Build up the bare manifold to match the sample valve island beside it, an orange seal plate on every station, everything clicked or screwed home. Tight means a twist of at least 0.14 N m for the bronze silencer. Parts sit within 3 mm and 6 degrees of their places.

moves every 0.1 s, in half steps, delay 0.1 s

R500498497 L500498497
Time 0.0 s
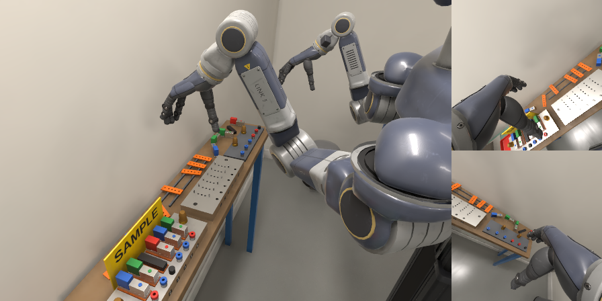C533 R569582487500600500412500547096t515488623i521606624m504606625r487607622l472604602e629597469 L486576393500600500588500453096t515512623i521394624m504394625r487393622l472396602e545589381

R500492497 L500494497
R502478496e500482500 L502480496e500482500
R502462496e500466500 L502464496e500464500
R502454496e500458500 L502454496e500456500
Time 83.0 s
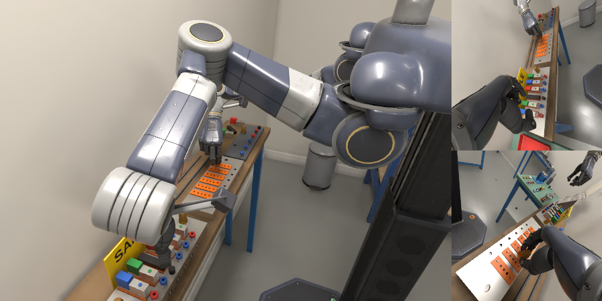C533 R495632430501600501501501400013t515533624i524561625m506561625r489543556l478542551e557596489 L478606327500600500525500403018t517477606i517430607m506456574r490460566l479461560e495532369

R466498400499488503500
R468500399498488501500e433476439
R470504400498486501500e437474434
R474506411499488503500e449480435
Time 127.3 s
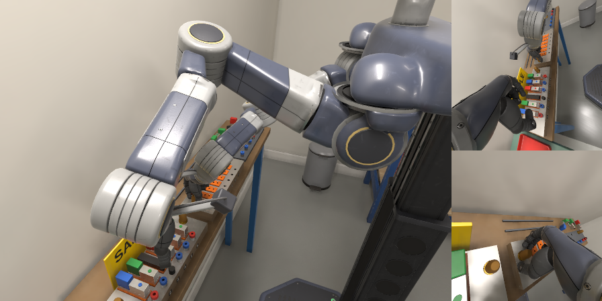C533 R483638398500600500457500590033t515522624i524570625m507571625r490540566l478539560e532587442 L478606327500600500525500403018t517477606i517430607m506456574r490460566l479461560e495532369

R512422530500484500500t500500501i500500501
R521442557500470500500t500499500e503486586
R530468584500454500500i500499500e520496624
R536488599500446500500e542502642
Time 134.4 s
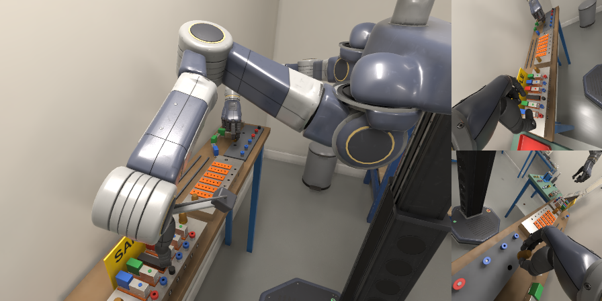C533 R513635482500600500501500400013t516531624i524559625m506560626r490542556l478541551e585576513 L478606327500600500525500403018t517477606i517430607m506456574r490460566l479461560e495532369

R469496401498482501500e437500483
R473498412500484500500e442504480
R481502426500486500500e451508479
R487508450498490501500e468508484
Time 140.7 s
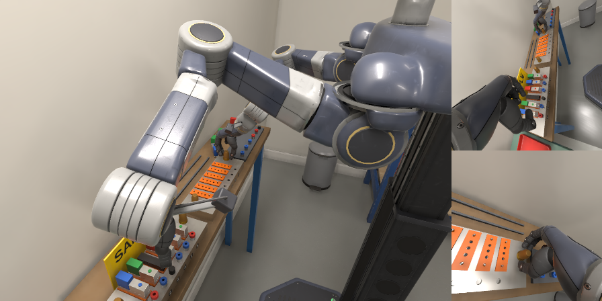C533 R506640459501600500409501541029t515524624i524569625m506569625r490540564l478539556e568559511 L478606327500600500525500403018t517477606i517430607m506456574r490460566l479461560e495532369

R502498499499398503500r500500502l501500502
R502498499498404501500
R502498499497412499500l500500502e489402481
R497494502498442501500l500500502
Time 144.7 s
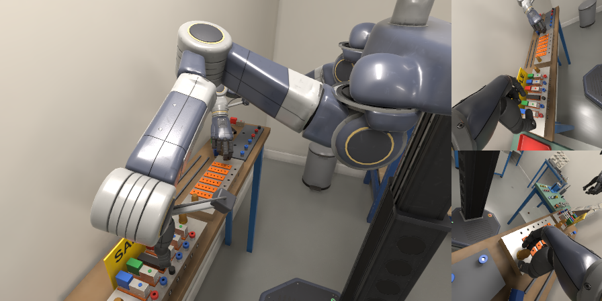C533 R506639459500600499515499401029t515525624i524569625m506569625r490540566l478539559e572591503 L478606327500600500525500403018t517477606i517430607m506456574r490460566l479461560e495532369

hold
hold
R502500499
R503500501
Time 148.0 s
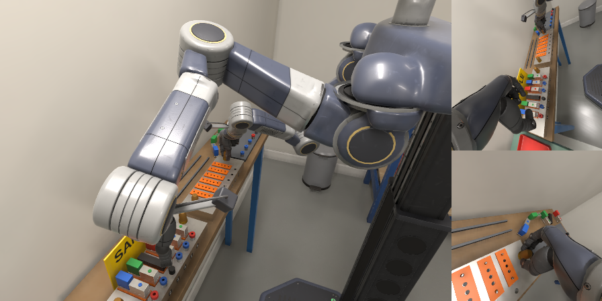C533 R506641459500600499480501598014t512531624i523560625m506561625r490543556l478541551e577626456 L478606327500600500525500403018t517477606i517430607m506456574r490460566l479461560e495532369

R500500500502520499500e494506437
R500500500501520502500e492504442
R501500502501520502500e490500446
R499500503500520500500e487496450
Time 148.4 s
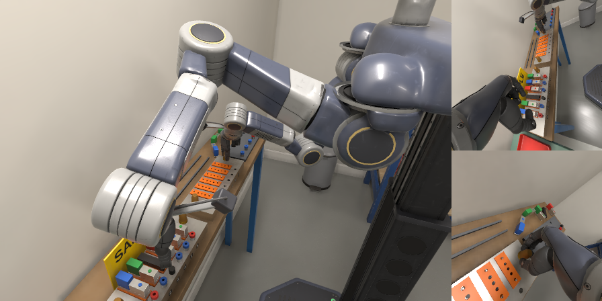C533 R506641459500600500495500600014t514531624i523560625m506560625r490543556l478541551e576626443 L478606327500600500525500403018t517477606i517430607m506456574r490460566l479461560e495532369

R500500500500520500500e488494454
R500500500500514500500
hold
hold
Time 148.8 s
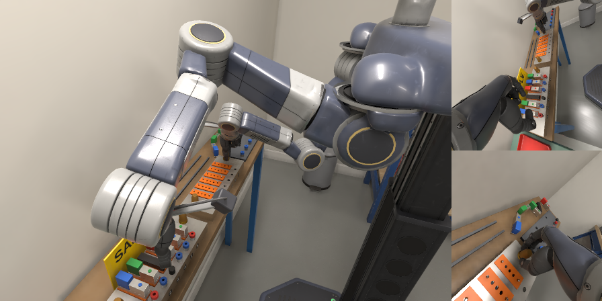C533 R506641459501600500505500600014t514531624i523560625m506560625r490543556l478541551e574626438 L478606327500600500525500403018t517477606i517430607m506456574r490460566l479461560e495532369

Rt503508498i500497499m500496498
R500498500t500501500i500499500m500499500
R500496500t500499500i500501500m500501500e499498489
R501494502498492501500t500498500i500503500m500503500
R503496501498454501500t501497500i500504500m500504500
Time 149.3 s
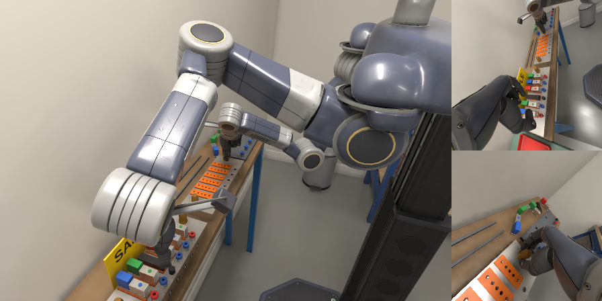C533 R506640459501600500504500600017t514530624i523562625m506561626r490543556l478541551e574626436 L478606327500600500525500403018t517477606i517430607m506456574r490460566l479461560e495532369

R504498502500412500500t501495500i500506500m500507500r500499501l500499501
R505498501500394500500r500499502l501498503
R504498500498390501500i500504500r500498506l501498505
R503500501499390503500r500499504
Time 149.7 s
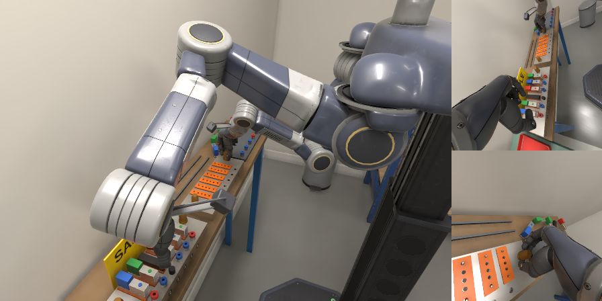C533 R506640459502600500443501582028t515525624i523567625m506568625r490542557l478540553e590630441 L478606327500600500525500403018t517477606i517430607m506456574r490460566l479461560e495532369

R501500502499392503500r500497504
R502500499499392503500r500498503l500500502
R503500501498394501500r500499503
R504500502498394501500l500500502
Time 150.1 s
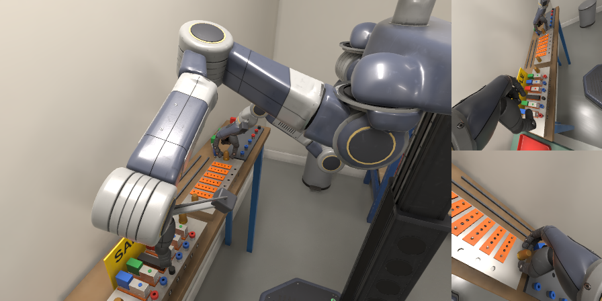C533 R506640459501600500401501514029t515524624i523569625m506569626r491539563l479539557e594630442 L478606327500600500525500403018t517477606i517430607m506456574r490460566l479461560e495532369

R501498502498392501500l500500502
R500498500498390501500r500501501
R502498499498392501500r500501501l500500502
R503498501498414501500r500501501
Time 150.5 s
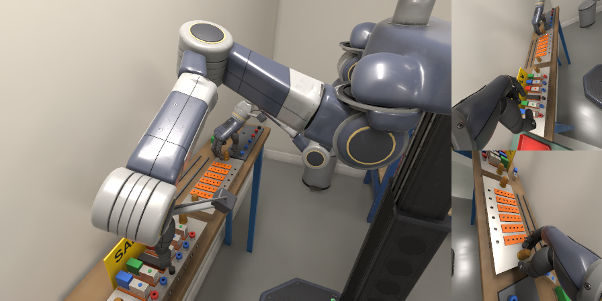C533 R506640459500600501422501437029t515524624i523569625m506569626r491540565l478539559e579627448 L478606327500600500525500403018t517477606i517430607m506456574r490460566l479461560e495532369

R504498502498440501500
R503498501500452500500
R502498499500456500500
R502498499500456500500e478484542
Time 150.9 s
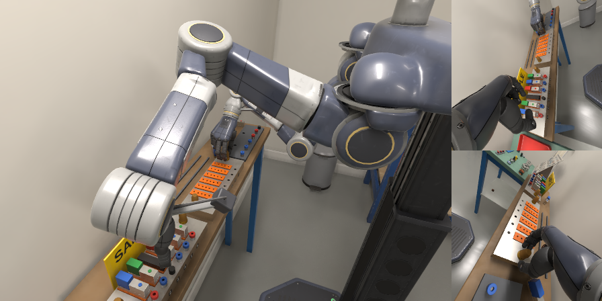C533 R506640459500600500460500409029t515524624i523569625m506569626r491540565l478539560e571624453 L478606327500600500525500403018t517477606i517430607m506456574r490460566l479461560e495532369

R500500500500452500500e491480572
R503500501500450500500e493474585
R504500502499448498500e491466581
R503500501499450498500e485462571
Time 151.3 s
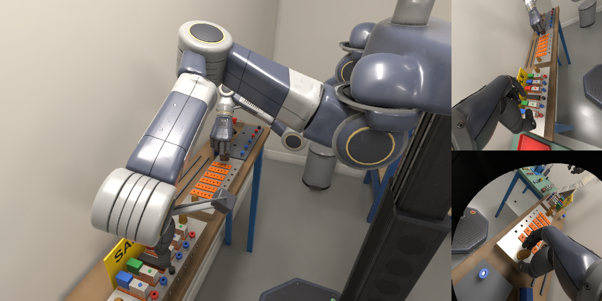C533 R506640459500600500496500400030t515524624i523569625m506569626r491540566l478539560e569618470 L478606327500600500525500403018t517477606i517430607m506456574r490460566l479461560e495532369

R503500501500468500500
hold
hold
hold
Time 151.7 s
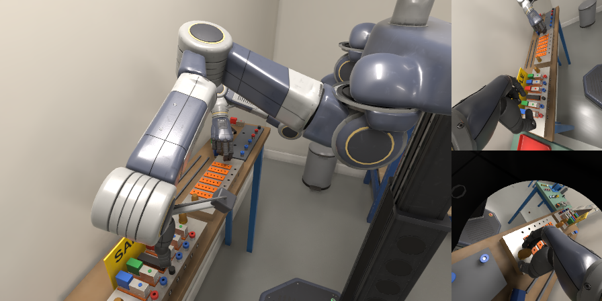C533 R506640459500600500516500401030t515524624i523569625m506569626r491540566l478539560e568615474 L478606327500600500525500403018t517477606i517430607m506456574r490460566l479461560e495532369

hold
hold
R502500499t500504501i500497501m500495500e501494511
R503502498e503494514
Rt500505500i500496500m500494500
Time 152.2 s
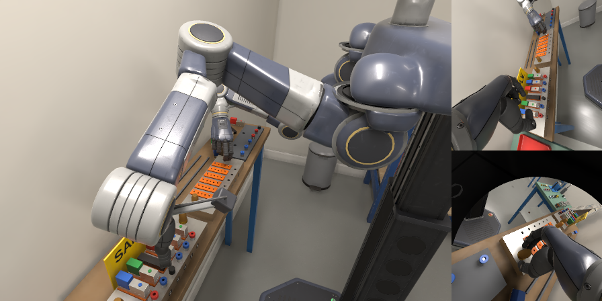C533 R506640459500600500515500401026t515526625i523568626m506567626r491540566l478539560e568615476 L478606327500600500525500403018t517477606i517430607m506456574r490460566l479461560e495532369

Rt500506500i500493500m500494500
R503500501t500506500m500494500
R503502501498508501500t500505500i500494500m500499500
R503502501500546500500t500504499i500498499m500497499
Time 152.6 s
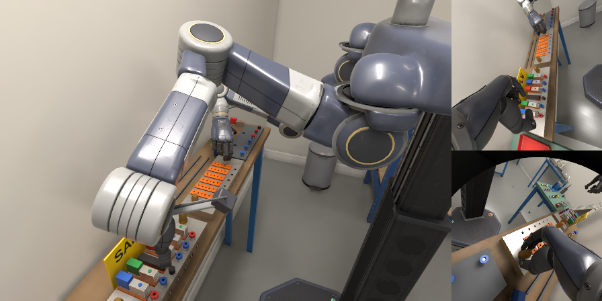C533 R506641459500600500515500401016t515531625i524562626m506562626r491540566l478539560e569615476 L478606327500600500525500403018t517477606i517430607m506456574r490460566l479461560e495532369

R503502501500588500500t501509497i499496498m500495497r500500499l501500498
R504502500500606500500t502514495i499494497m499492496r500500497
R504502500500610500500t503516495i499493498l501500497
R502502499500612500500m499492497r499500497
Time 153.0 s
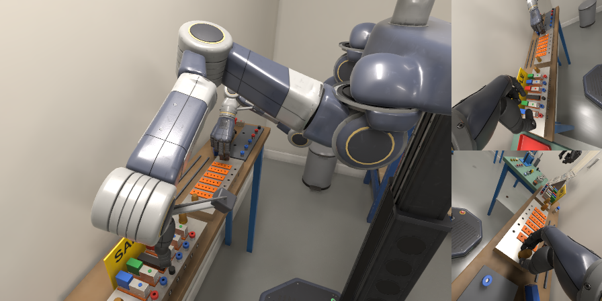C533 R506641459500600500453500412014t514532624i524561625m506561625r491540564l479539558e583625465 L478606327500600500525500403018t517477606i517430607m506456574r490460566l479461560e495532369

R502500499500612500500r499500497l501500497
R502500499500610500500m500492497
R502500499500610500500r500500497l500500498
R502500499502608499500r500501497l500500498
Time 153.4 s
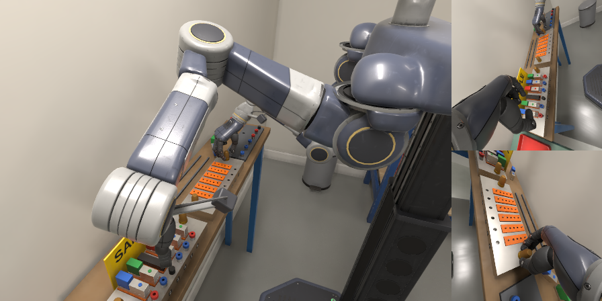C533 R506641459500600500403500477013t514532624i524560625m506561625r490540560l479539555e595630450 L478606327500600500525500403018t517477606i517430607m506456574r490460566l479461560e495532369

R502500499502606499500
R503500501500606500500r500501498l500501498
R503500501500606500500
R502502499502608499500
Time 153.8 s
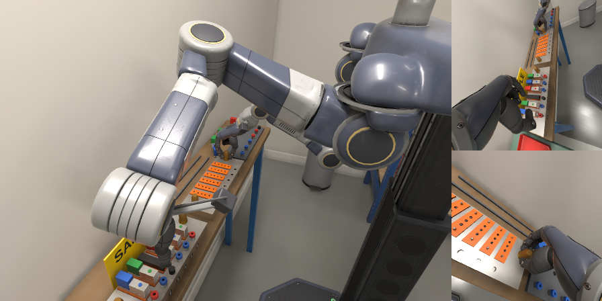C533 R506641459501600499422501562013t514532624i524561625m506561625r490541557l478540553e594630449 L478606327500600500525500403018t517477606i517430607m506456574r490460566l479461560e495532369

R502500499502606499500t503515495i498493498r500501499l500501499
R502500499500582500500
R501500502500550500500e454486512
R501500502500530500500r500501499l500501499
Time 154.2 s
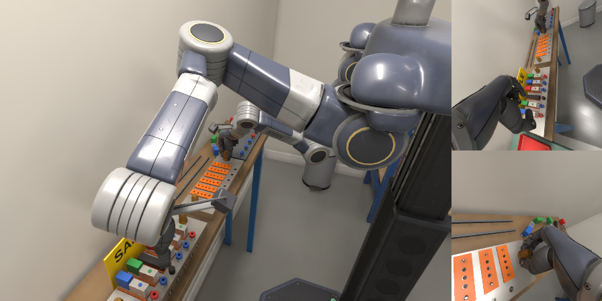C533 R506641459500600500469500595013t514532624i524560625m506561625r490542557l478541552e581627452 L478606327500600500525500403018t517477606i517430607m506456574r490460566l479461560e495532369

R501500502499526498500
R501498502499526498500e476498470
R501498502500526500500e484502440
R501498502500526500500e486500432
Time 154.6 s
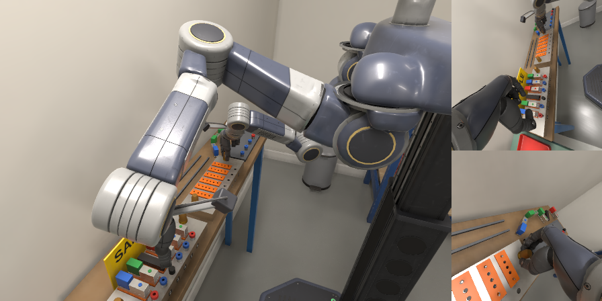C533 R506641459500600500489500599013t514532624i524560625m506560625r490543556l478542551e576627446 L478606327500600500525500403018t517477606i517430607m506456574r490460566l479461560e495532369

R501498502500526500500e487494436
R503500501500520500500e489494456
hold
hold
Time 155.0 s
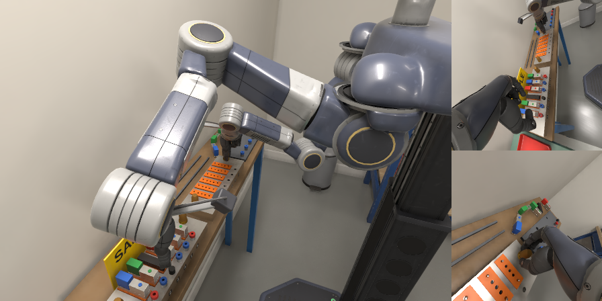C533 R506641459500600500505500600013t514532624i524560625m506560625r490543556l478542551e574626437 L478606327500600500525500403018t517477606i517430607m506456574r490460566l479461560e495532369

hold
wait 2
R504500502
hold
Rt503513496i499494498m500495498
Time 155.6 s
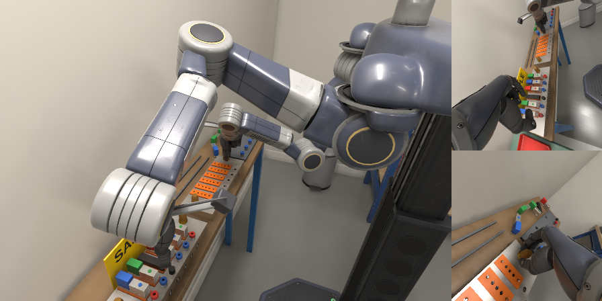C533 R506641459500600500505500600013t515532624i524560625m506560625r490543556l478542551e574626437 L478606327500600500525500403018t517477606i517430607m506456574r490460566l479461560e495532369

Rt503512497i499495498
Rm500496498
Rt502508498i499497499m500497499
R504498502t500503500i500499500m500499500
R504496502t500499500i500501500m500501500
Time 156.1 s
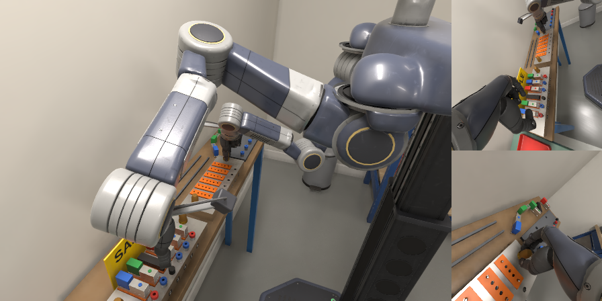C533 R506641459500600500505500600014t515531625i524561625m506560625r490543556l478542551e574626437 L478606327500600500525500403018t517477606i517430607m506456574r490460566l479461560e495532369

R504496502t500498500i500502500m500503500
R504494502500490500500t500497499i500503500m500504500
R501496502498448501500t500497499i500505500m500506500
R501498502498408501500t500494499i500507500m500507500r500497503l500500503
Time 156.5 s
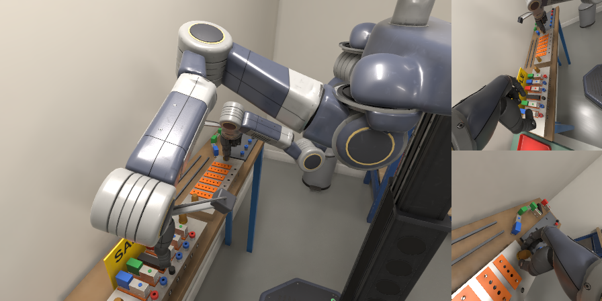C533 R506640459501600499488501599022t515527624i524564625m506564625r490543556l478542551e578627438 L478606327500600500525500403018t517477606i517430607m506456574r490460566l479461560e495532369

R504500500500394500500t500496500i500505500r500498506l501498505
R504500500501390502500t500498500r500499505l501497505
R503500501499390503500r500500503l501498504
R503498501499392503500r500500502l500500503
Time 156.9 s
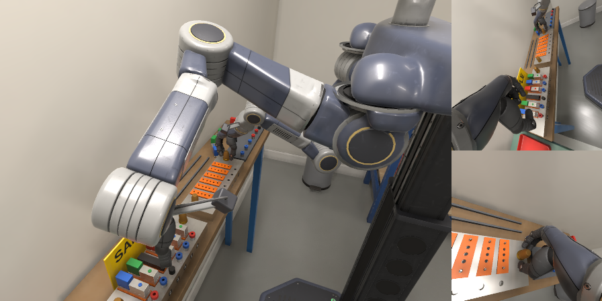C533 R507640459501600500419501559030t515524624i524569625m506570625r490541561l479539556e594630442 L478606327500600500525500403018t517477606i517430607m506456574r490460566l479461560e495532369

R503498501499392503500r500500502l500500502
R501498502498394501500r500500502l500500502
R501498502498394501500r500500502
R501500502498390501500r500500502
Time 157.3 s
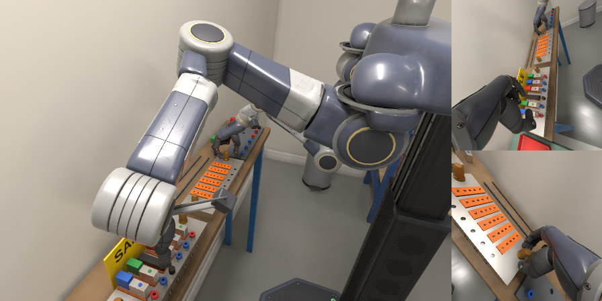C533 R507640459501600500402501482030t515524624i524569625m506570625r490540564l478539559e591630443 L478606327500600500525500403018t517477606i517430607m506456574r490460566l479461560e495532369

R500500500498390501500r500500502e419484523
R502498499498394501500
R502496499498416501500
R503498501498442501500
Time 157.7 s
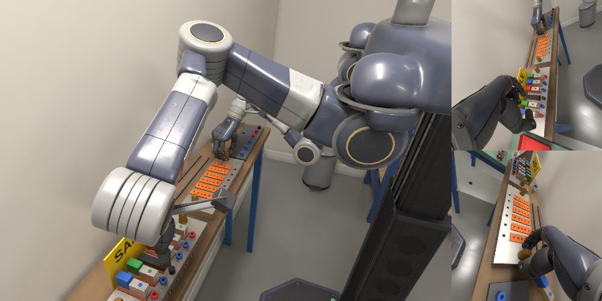C533 R506640459500600500441500419030t515524624i524569625m506570625r490540566l478539559e576626449 L478606327500600500525500403018t517477606i517430607m506456574r490460566l479461560e495532369

R504498500500454500500
R504498500500456500500e472486528
R502498499500454500500e485484555
R500498500500452500500e495478581
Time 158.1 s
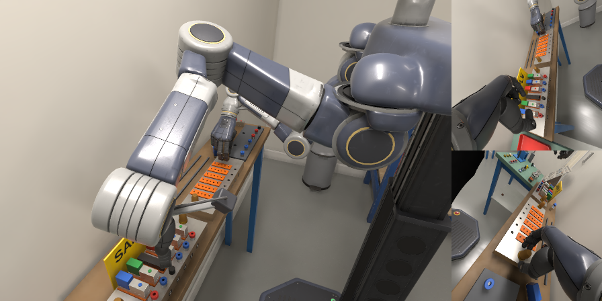C533 R506640459500600500473500404030t515524624i524569625m506570625r490540566l478539559e571623457 L478606327500600500525500403018t517477606i517430607m506456574r490460566l479461560e495532369

R503500501500450500500e497472587
R505502501500446500500e491464581
R505502501500452500500e485462566
R503500501497472499500
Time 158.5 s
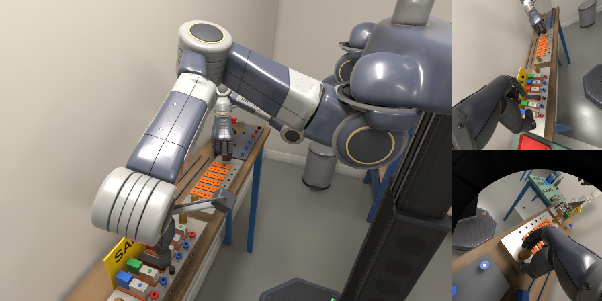C533 R507640459500600500514500401030t515524624i524569625m506570625r490540566l478539559e569616474 L478606327500600500525500403018t517477606i517430607m506456574r490460566l479461560e495532369

hold
hold
hold
hold
Ri500499500m500499500
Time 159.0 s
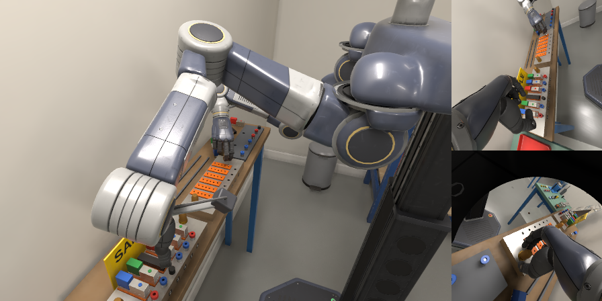C533 R507640459500600499516499401030t515524624i524569625m506570625r490540566l478539559e568615475 L478606327500600500525500403018t517477606i517430607m506456574r490460566l479461560e495532369

R502500499t500504500i500495500m500495500e500496509
Re501494513
R502500499t500504500i500494500m500495500
R502502499t500504500i500494500m500495500
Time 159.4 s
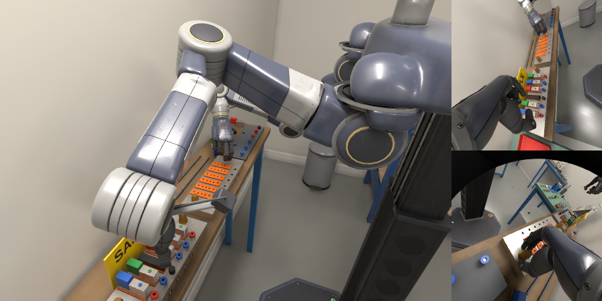C533 R507640459500600499515499401020t515528624i524563626m506564625r490540566l478539559e569615476 L478606327500600500525500403018t517477606i517430607m506456574r490460566l479461560e495532369

Ri500494500m500495500
R503502501503508501500t500503501i500494500m500495500
R503502501503546501500t500504501i500499500m501500500
R503502501500588500500t501504499i499497499m500497499
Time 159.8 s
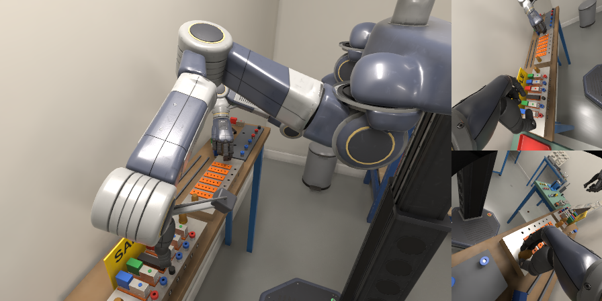C533 R507641459500600501501501400015t514530625i524559626m506561626r490540566l478539559e572617475 L478606327500600500525500403018t517477606i517430607m506456574r490460566l479461560e495532369

R503502501500606500500t501509497i499495498m500495497r500500497l501500498
R501502502500610500500t502513495i498493497m499492496
R501500502500612500500r500500497l501500497
R501500502500612500500t502514496i498492498m500491497r500500497
